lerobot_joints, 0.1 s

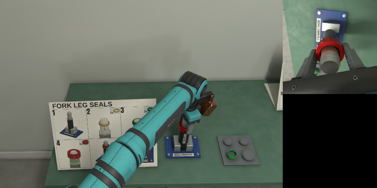R joints -43 4 93 0 83 34, 529 436 165, 0 0 -100, -15 99 0, 54. Base. Camera 245 -181 1041, 12 68 -72, 98 -19 -2
{"j1.pos": -42.9, "j2.pos": 4.1, "j3.pos": 92.5, "j4.pos": 0.1, "j5.pos": 83.3, "j6.pos": 34.5, "grip.pos": 49, "forward.pos": 0.0, "left.pos": 0.0, "turn_left.pos": 0.0}

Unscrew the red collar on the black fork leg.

{"j1.pos": -42.8, "j2.pos": 4.3, "j3.pos": 92.4, "j4.pos": 0.0, "j5.pos": 83.4, "j6.pos": -5.3, "grip.pos": 40, "forward.pos": -0.1, "left.pos": 0.1, "turn_left.pos": 0.0}
